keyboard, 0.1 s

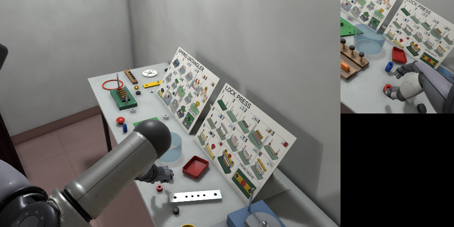R -56 831 777, -14 94 31, 91 1 41, 38, tips 13 14 105, 20 65 106, 6 65 105, -8 34 55. Base. Camera 887, -1 57 82, 100 2 0

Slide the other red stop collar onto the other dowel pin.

-
